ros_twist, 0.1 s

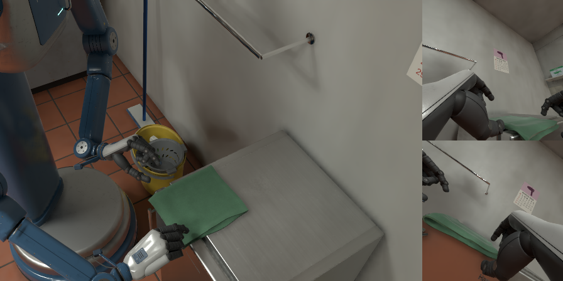R 640 -339 856, 54 62 -57, 40 41 82, 37, tips 21 26 177, 22 107 178, 9 62 106, -14 57 93, -30 56 85. L 488 -128 909, 89 -36 -28, -40 -35 -85, 37, tips 21 -26 177, 21 -107 178, 9 -62 106, -14 -57 94, -31 -55 84. Camera 846 -1044 2176, -11 65 -75, 98 22 4

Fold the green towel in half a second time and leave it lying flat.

right_twist: {linear: {x: 0.000, y: 0.000, z: 0.000}, angular: {x: 0.00, y: 0.00, z: 0.00}}
right_gripper: {position: 0.037}
right_thumb: {thumb_x: 0.000, thumb_y: 0.000, thumb_z: 0.000}
right_index: {index_x: 0.000, index_y: 0.000, index_z: 0.000}
right_middle: {middle_x: 0.000, middle_y: 0.000, middle_z: 0.000}
right_ring: {ring_x: 0.000, ring_y: 0.000, ring_z: 0.000}
right_little: {little_x: 0.000, little_y: 0.000, little_z: 0.000}
left_twist: {linear: {x: -0.012, y: -0.025, z: -0.100}, angular: {x: -0.07, y: -0.05, z: -0.02}}
left_gripper: {position: 0.037}
left_thumb: {thumb_x: 0.000, thumb_y: 0.000, thumb_z: 0.000}
left_index: {index_x: 0.000, index_y: 0.000, index_z: 0.000}
left_middle: {middle_x: 0.000, middle_y: 0.000, middle_z: 0.000}
left_ring: {ring_x: 0.000, ring_y: 0.000, ring_z: 0.000}
left_little: {little_x: 0.000, little_y: 0.000, little_z: 0.000}
